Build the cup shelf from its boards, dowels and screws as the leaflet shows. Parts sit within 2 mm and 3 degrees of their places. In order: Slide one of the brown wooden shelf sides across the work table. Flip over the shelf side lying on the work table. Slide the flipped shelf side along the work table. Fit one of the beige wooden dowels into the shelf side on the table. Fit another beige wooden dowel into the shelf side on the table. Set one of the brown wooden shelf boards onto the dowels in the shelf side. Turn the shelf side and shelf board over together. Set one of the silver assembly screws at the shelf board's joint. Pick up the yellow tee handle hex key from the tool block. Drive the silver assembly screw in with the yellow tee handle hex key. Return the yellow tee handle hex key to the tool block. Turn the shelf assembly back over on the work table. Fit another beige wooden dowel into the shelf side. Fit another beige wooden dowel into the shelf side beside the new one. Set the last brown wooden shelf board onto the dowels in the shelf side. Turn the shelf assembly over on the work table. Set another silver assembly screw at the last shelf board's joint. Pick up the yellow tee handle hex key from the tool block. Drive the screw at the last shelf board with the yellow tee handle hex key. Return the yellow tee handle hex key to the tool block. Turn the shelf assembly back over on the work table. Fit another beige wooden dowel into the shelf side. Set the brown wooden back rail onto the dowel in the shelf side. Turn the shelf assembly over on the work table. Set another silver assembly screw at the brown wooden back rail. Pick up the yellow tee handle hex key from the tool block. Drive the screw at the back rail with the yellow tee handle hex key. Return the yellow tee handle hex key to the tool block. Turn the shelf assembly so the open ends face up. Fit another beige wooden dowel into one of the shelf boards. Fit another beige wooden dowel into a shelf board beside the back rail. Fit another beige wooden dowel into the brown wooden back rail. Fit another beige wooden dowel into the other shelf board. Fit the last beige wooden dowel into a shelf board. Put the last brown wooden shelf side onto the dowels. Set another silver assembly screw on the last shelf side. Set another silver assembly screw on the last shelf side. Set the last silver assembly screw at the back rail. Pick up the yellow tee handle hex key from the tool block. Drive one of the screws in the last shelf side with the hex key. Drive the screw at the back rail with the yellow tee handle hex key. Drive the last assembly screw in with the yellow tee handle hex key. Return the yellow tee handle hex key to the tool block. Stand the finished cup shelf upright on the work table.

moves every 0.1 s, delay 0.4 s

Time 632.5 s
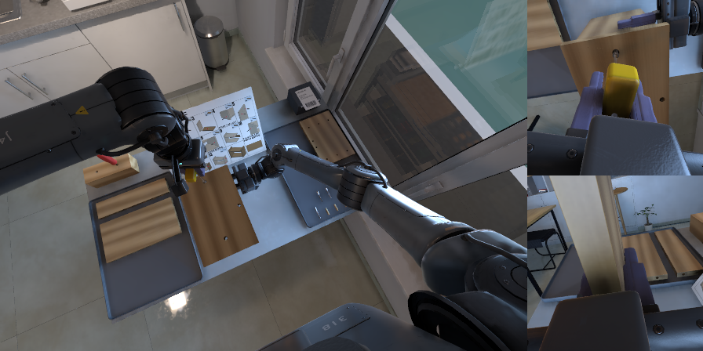C571 R463684300409499460460499591020e564627286 L461634299501600501600499505026e412539249

hold
hold
L500504499
L500505499500504500500
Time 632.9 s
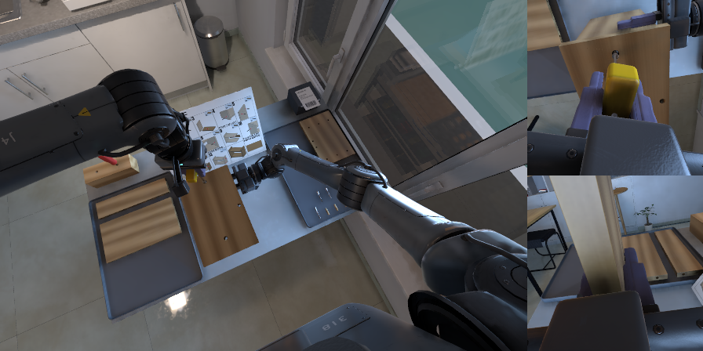C571 R463684300409498460460499591020e563627286 L461635299501600501600499505026e413540249

L500505499500521500500e503496501
L500505499500540500500
L501505499500550501500
L502505499499551501500e508490502
L501505499499539500500
L500505499499527499500
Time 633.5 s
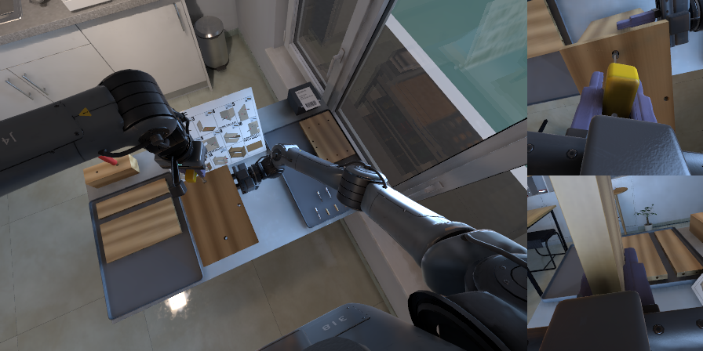C571 R463684300408498460460500592020e563627286 L461635299501600501600499492026e413539249

L502505498500521500500
L501505498500520500500
L502505497500520500500e503496500
L501505499499520499500
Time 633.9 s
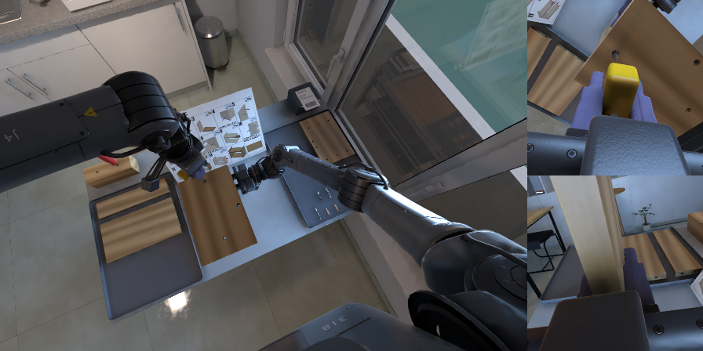C571 R463684300408498461461500592020e564628285 L461635299500600501575500434026e415535249

L502505498499521500500
L502505498500520500500
L501505498500520499500
L501505499499520499500
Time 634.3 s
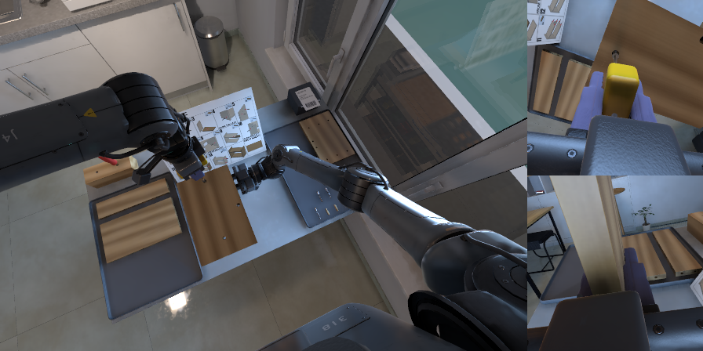C571 R463684300408498461461500592020e564628285 L461635299500600501555501417026e416533249

L502505499499520500500e504496501
L502505497500523500500
L501505497500535499500
L501505499499547499500e509490501
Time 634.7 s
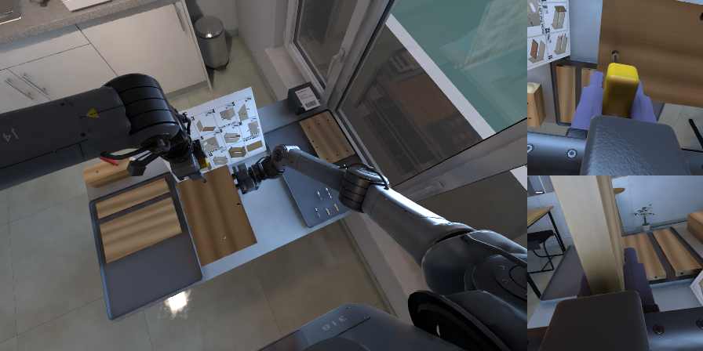C571 R463684300408499461461500592020e565628285 L461635299500600501532501405026e417531249

L502505499499552500500
L502505499499554500500
L503505497500554500500e504499501
L503505498500554500500
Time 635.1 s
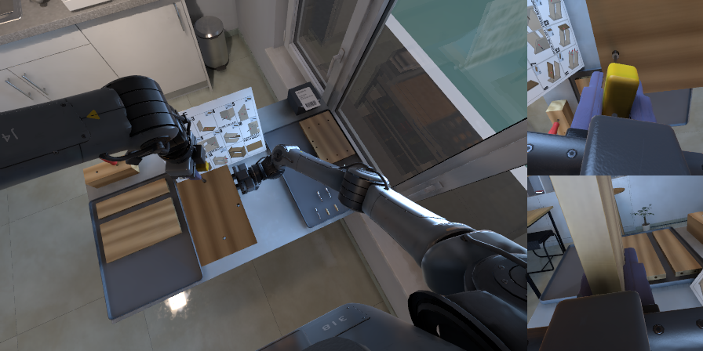C571 R463684300408499461461500592020e565628285 L461635299500600501497501400026e418529249

L502505498499554499500e500503502
L502505498499553499500
L502505499499554499500e499504501
L503505498499554500500
